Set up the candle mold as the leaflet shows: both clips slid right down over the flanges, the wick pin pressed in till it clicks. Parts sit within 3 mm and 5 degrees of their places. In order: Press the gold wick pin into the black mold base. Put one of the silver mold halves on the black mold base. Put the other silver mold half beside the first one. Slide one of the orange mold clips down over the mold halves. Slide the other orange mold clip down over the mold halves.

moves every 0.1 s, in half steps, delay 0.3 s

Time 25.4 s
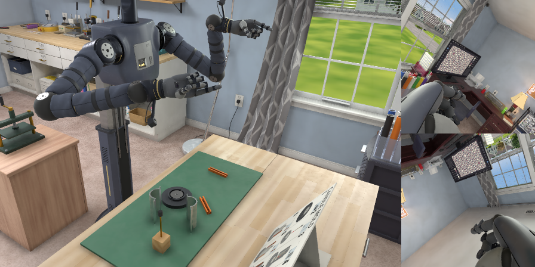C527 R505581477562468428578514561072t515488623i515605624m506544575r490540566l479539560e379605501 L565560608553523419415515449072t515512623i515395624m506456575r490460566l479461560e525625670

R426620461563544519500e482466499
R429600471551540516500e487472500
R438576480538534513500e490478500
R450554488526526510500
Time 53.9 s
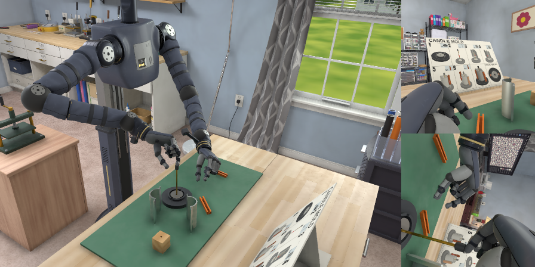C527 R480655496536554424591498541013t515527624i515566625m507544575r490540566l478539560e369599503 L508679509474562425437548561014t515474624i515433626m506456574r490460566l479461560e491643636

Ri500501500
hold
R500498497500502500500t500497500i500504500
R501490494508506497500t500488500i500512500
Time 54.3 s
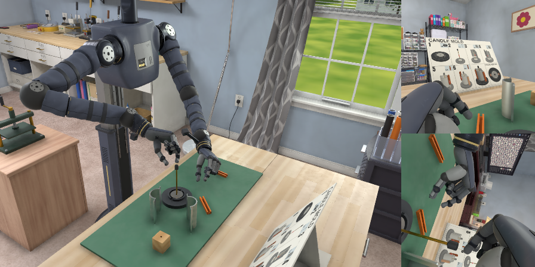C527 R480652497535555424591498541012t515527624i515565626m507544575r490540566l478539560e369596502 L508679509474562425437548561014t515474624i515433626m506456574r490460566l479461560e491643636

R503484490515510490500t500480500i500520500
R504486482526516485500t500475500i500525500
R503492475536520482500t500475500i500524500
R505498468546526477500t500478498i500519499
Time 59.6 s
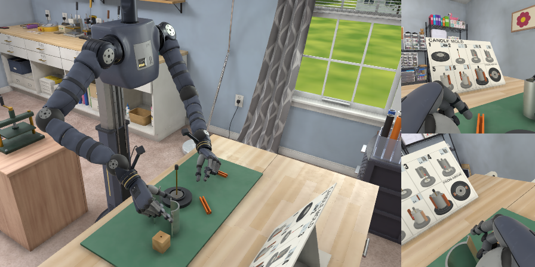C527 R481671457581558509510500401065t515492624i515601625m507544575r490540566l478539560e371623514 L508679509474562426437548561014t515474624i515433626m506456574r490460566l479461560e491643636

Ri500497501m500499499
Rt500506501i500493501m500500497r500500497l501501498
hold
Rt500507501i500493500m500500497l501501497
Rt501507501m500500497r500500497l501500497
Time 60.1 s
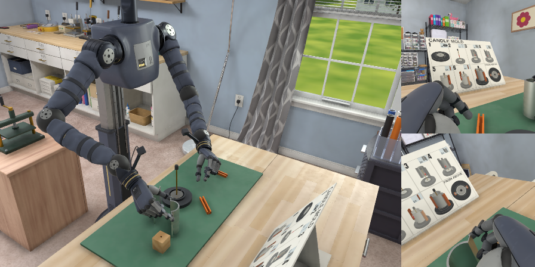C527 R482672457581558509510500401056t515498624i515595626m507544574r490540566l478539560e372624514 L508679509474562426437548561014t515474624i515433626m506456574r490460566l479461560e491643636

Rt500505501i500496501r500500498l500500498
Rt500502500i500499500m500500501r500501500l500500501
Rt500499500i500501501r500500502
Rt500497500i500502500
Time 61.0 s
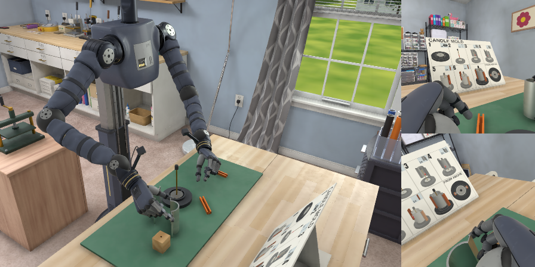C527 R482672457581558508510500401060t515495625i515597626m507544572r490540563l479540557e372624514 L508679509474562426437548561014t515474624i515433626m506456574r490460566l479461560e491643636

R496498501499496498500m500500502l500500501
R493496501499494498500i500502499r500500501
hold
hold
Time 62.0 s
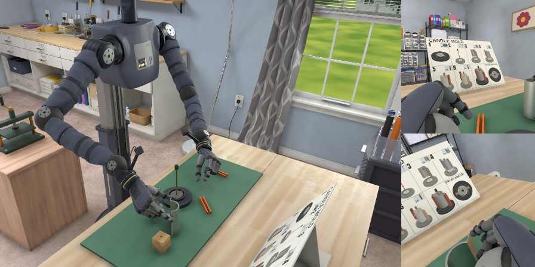C527 R481671457581557510513500401064t515493624i515601625m507544574r490540566l478540559e371622513 L508679509474562426437548561014t515474624i515433626m506456574r490460566l479461560e491643636

Rt500503500
Rt500501500
Rt500505501i500495501m500500498r500500498l501500499
Rt500506501i500493502m500500497r500500497l501500497
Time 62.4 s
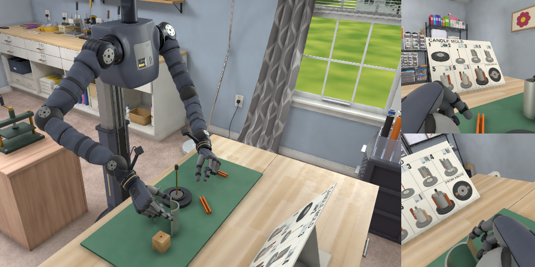C527 R481671457581557510513500401057t515497625i515594625m507544574r490540566l478540559e371622513 L508679509474562426437548561014t515474624i515433626m506456574r490460566l479461560e491643636

Rt500508501i500492501
Rm500500497r500500497
Rm500500497r500500497l500500498
Ri501496500m500500497l500500498
Rt500496499i500506499m500500504r500500502l500500502
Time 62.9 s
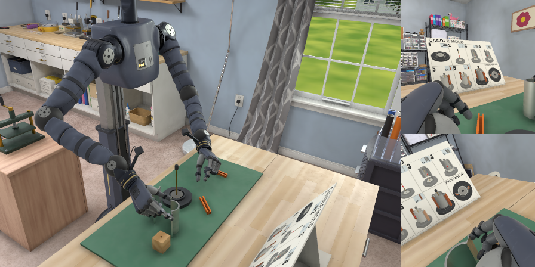C527 R481671457581557510513500401055t515499625i515593626m507544571r490540563l479540556e371622513 L508679509474562426437548561014t515474624i515433626m506456574r490460566l479461560e491643636

Rr500499503
hold
Rr500500502l500500502
hold
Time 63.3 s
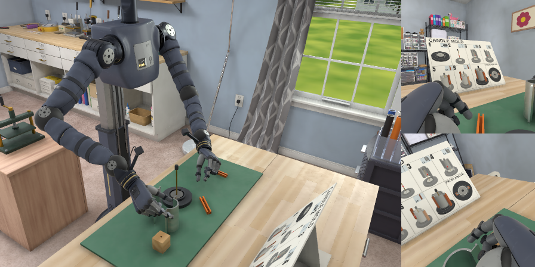C527 R481671457581557510513500401048t515503625i515589626m507544571r490540562l479540556e371622513 L508679509474562426437548561014t515474624i515433626m506456574r490460566l479461560e491643636

hold
Rt500495500i500505500r500501501l500500501
Rt500492500i500508500
hold
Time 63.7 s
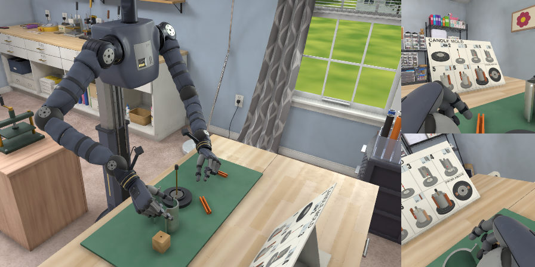C527 R481671457581557510513500401053t515500625i515593625m507544574r490540565l478540559e371622513 L508679509474562426437548561014t515474624i515433626m506456574r490460566l479461560e491643636

hold
R501500504
R501502517501506502500
R499502524500512500500
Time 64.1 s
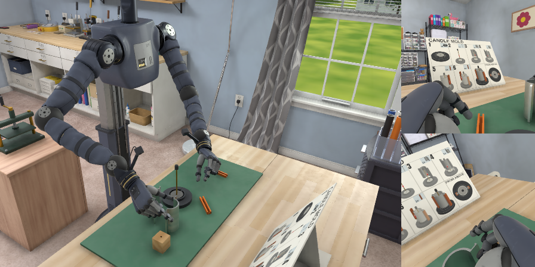C527 R481671457581557510513500401064t515493624i515601625m507544574r490540566l478540559e371622513 L508679509474562426437548561014t515474624i515433626m506456574r490460566l479461560e491643636

R498500517
R499500506
hold
hold
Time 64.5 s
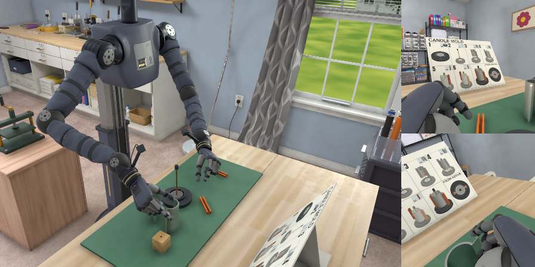C527 R481672460582557506508500400065t515492624i515601625m507544574r490540566l478540559e370627517 L508679509474562426437548561014t515474624i515433626m506456574r490460566l479461560e491643636

Rt500504500i500494500
hold
Rt500504500i500495500
Rt500504500i500498500
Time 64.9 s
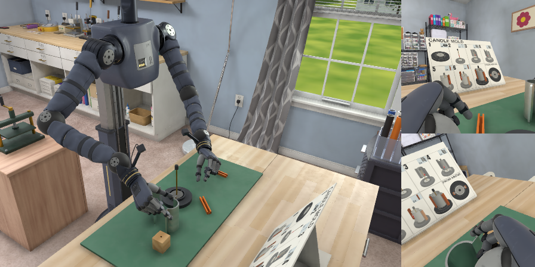C527 R481672460582557506507500400064t515493624i515601625m507544574r490540566l478540559e370628518 L508679509474562426437548561014t515474624i515433626m506456574r490460566l479461560e491643636

Rt500501500i500498500
Rt500505501i500493501m500500499r500500499l501500499
Rt500502500i500499500m500500501r500500501l501499500
Rt500503500i500496500m499500500r499500500
Rt500505500i500495500m500500497r500500497l500500498
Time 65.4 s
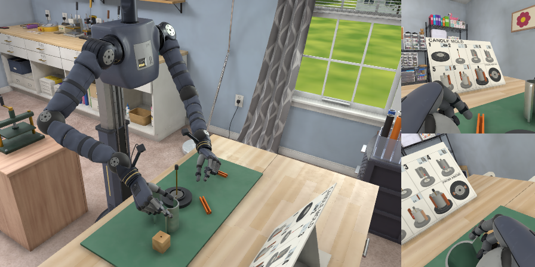C527 R481672460582557506508500400055t515499625i515593625m507544574r490540566l478540559e370628518 L508679509474562426437548561014t515474624i515433626m506456574r490460566l479461560e491643636

Rt500499500i500502500m500499500r500500501l500500501
Rm500500501r500500501l500500501
hold
hold
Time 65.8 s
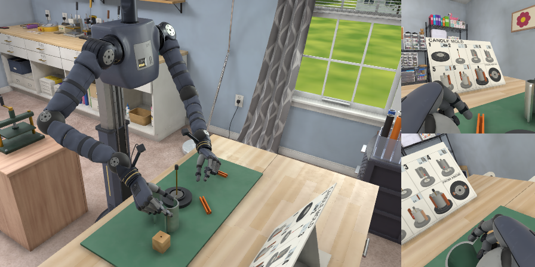C527 R481672460582557506508500400047t515503625i515588626m506544572r490540564l479539558e370628518 L508679509474562426437548561014t515474624i515433626m506456574r490460566l479461560e491643636

Ri500501500
hold
Rt500502500i500497500
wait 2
Rt500502500
Rt500501500i500497500
Rt500512500i501486500m500500498r500500498l500500498
Rt500501500i500498500m500499500r500500499l500500499
Rt501513500i501488500m500500498r500500498l500500498
Rt500495499i500508499m500500501r500500501l500500501
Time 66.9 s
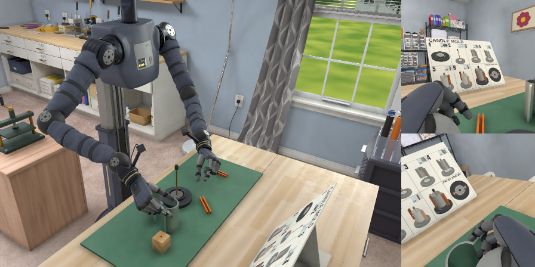C527 R481672460582557506508500400048t515503625i515589626m506544574r490540566l479539560e370628518 L508679509474562426437548561014t515474624i515433626m506456574r490460566l479461560e491643636

hold
hold
Ri500504500
hold
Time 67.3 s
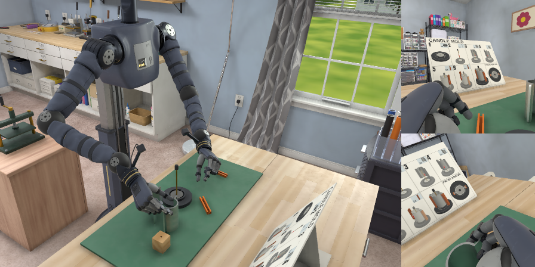C527 R481672460582557506508500400034t516512625i516580626m506544573r490540565l478539558e370628518 L508679509474562426437548561014t515474624i515433626m506456574r490460566l479461560e491643636

Rt500499500
R500496500
R498482501
R498468501
R501466502
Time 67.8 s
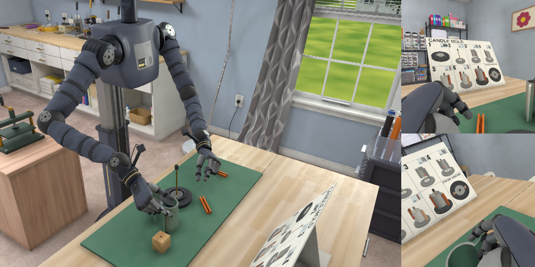C527 R481672460582557506508500400047t515504624i515590625m506544574r490540566l478539560e370628518 L508679509474562426437548561014t515474624i515433626m506456574r490460566l479461560e491643636

R501474502
R500486500
hold
hold
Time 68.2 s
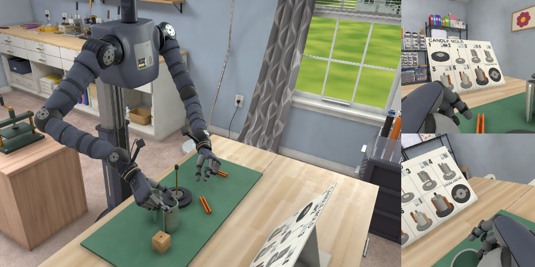C527 R481666460582557506508500400048t515504624i515590625m506544574r490540566l478539560e369625516 L508679509474562426437548561014t515474624i515433626m506456574r490460566l479461560e491643636

R498490504504512512500t500496500i500504500
R498480507507526528500t500487500i500512500e513492487
R496472508508534537500t500485499i500515499e530492479
R496470508508538542500e550500476
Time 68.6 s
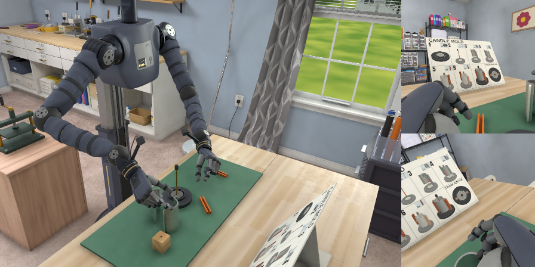C527 R481665460582557506508500400048t515504624i515590625m506544574r490540566l478539560e368624516 L508679509474562426437548561014t515474624i515433626m506456574r490460566l479461560e491643636

R497470510509540544500e571510477
R499470508509540544500
R498474507508536539500
R499478506506530533500
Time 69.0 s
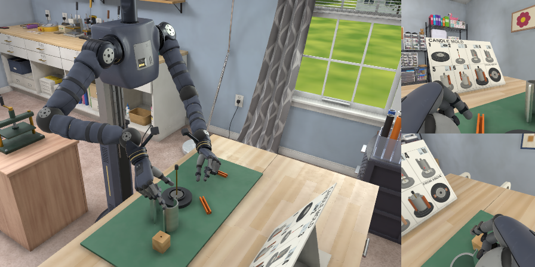C527 R479660461565576492483504401069t515489623i515604624m506544574r490540566l478539560e374623512 L508679509474562425437548561014t515474624i515433626m506456574r490460566l479461560e491643636

R499486506505518519500
hold
hold
hold
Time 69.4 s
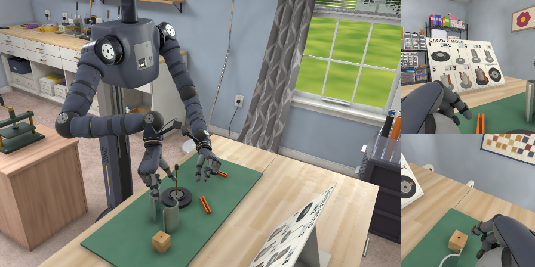C527 R477655462538591483457501410070t515488623i515603625m506544574r490540566l478539560e392626509 L508679509474562426437548561014t515474624i515433626m506456574r490460566l479461560e491643636

R505520496498500501500
R509538495
R510546497
R509542498
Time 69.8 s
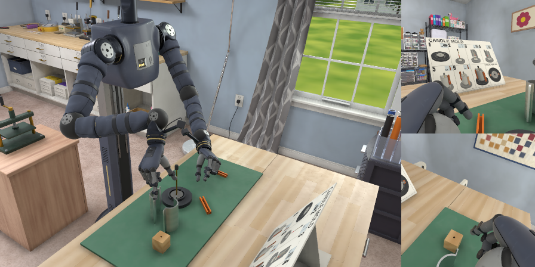C527 R477655463535592483455501411070t515488623i515603625m506544574r490540566l478539560e394626509 L508679509474562426437548561014t515474624i515433626m506456574r490460566l479461560e491643636

R508536497
R506530498
R504526499
R504522499
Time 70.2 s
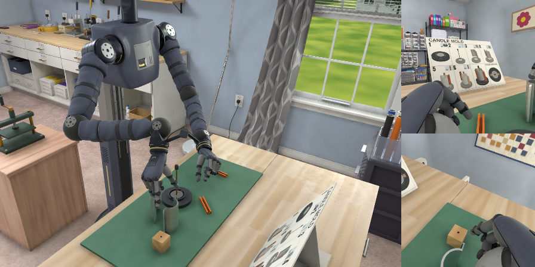C527 R479664462534592483455500411070t515488623i515603625m506544574r490540566l478539560e396629511 L508679509474562426437548561014t515474624i515433626m506456574r490460566l479461560e491643636

R504512499
hold
R500500500
hold
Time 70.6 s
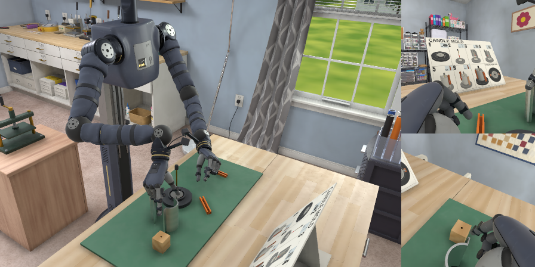C527 R480670461535592483455500411070t515488623i515603625m506544574r490540566l478539560e397631512 L508679509474562426437548561014t515474624i515433626m506456574r490460566l479461560e491643636

Rt500503501i500496501
R503502500t500511501i500490501
R504504499i500495500e500496497
R502504499t500506500
Rt500499500i500503500
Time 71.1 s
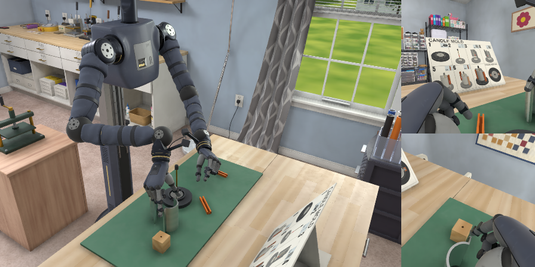C527 R481670461535592483455500411067t515490624i515600626m506544574r490540566l478539560e397632513 L508679509474562426437548561014t515474624i515433626m506456574r490460566l479461560e491643636

Rt500503501i500496501m500500499r500500499l501500499
Rt500509501i500490501m500500497r500500497l501500497
hold
Rm500500497r500500497
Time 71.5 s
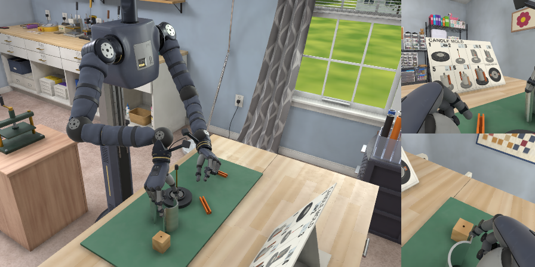C527 R481671461535592483455500411059t515497624i515598626m506544574r490540566l478539560e397631512 L508679509474562426437548561014t515474624i515433626m506456574r490460566l479461560e491643636

Rm500500497r500500497l501500497
Rm500500497
Rt500510501i500490501m500500497r500500497
Rt501521501i501479501m500500497r500501498l500501499
Rt502534498i502467498m500500497r500501498l500501499
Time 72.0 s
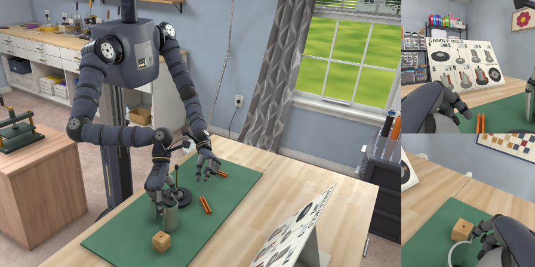C527 R481671461535592483455500411055t515499625i515594626m506544570r490540562l479539556e397631512 L508679509474562426437548561014t515474624i515433626m506456574r490460566l479461560e491643636

Rt502535498i502465498m500500497r500501498l500501498
R500496500t501535497i502465497r500501498
R501484502m500501498l500501498
R501470502r500501498
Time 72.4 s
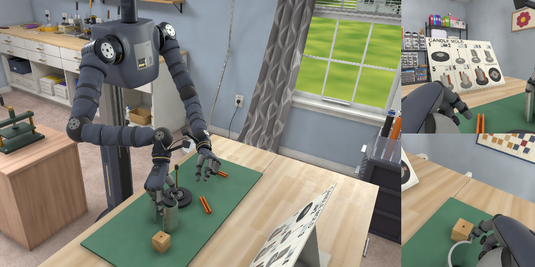C527 R481671461535592483455500411053t515500625i515593626m506544566r490540559l479540554e397631512 L508679509474562426437548561014t515474624i515433626m506456574r490460566l479461560e491643636

R501466502t502534497m500501498
R500472500
R500484500r499501499l500501499
hold
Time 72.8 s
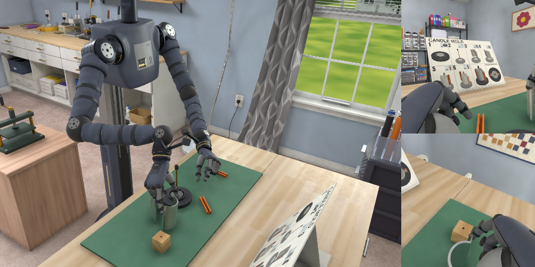C527 R481668461535592483455500411053t515501625i515593626m506545564r490541557l479541552e398631512 L508679509474562426437548561014t515474624i515433626m506456574r490460566l479461560e491643636

hold
R520492520
R541486539498502501500
R548482554498506501500
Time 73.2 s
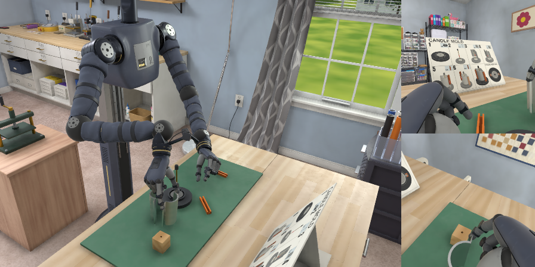C527 R481664461535592483455500411053t515501625i515593626m506545562r490542556l478542551e398630511 L508679509474562426437548561014t515474624i515433626m506456574r490460566l479461560e491643636

R542482564501506502500e547512511
R528482575501506502500e535512513
R512480580500506500500e525514516
R494484581500506500500
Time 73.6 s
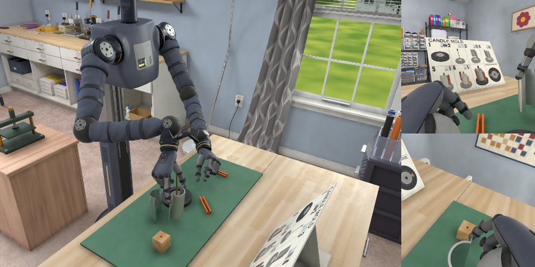C527 R488662468534592481453499412053t515501625i515593626m506545562r490542556l478542551e405632513 L508679509474562426437548561014t515474624i515433626m506456574r490460566l479461560e491643636

R482490578501506502500
R482496568e495508507
R484504554e488466469
R485518530501502502500e485460461
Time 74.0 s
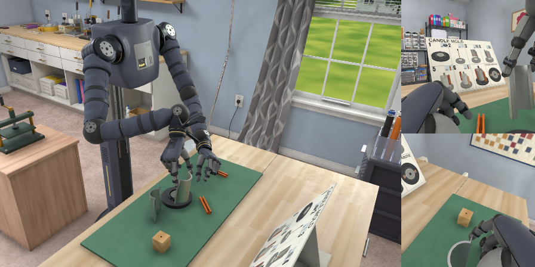C527 R491658484533592480449499414053t515501625i515593626m506545562r490542556l478542551e411635516 L508679509474562426437548561014t515474624i515433626m506456574r490460566l479461560e491643636

R486528511e488484484
R494520505
hold
hold
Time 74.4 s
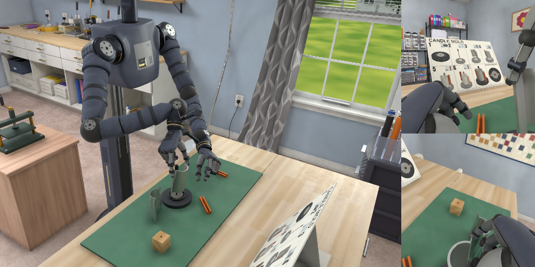C527 R487659496531593479447499415053t515501625i515593626m506545562r490542556l478542551e409632513 L508679509474562425437548561014t515474624i515433626m506456574r490460566l479461560e491643636

R497504500499500496500
R494508499497500492500
R494510502495500491500
R495508504495500491500
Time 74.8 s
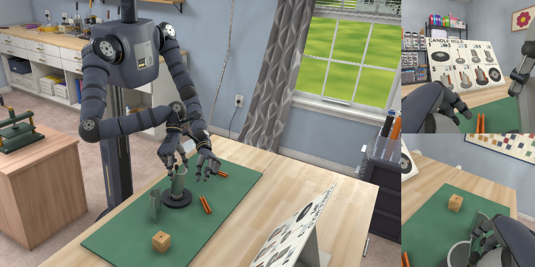C527 R487662496531593480447500415053t515501625i515593626m506545562r490542556l478542551e408632513 L508679509474562426437548561014t515474624i515433626m506456574r490460566l479461560e491643636

R497506502496500495500
hold
hold
hold
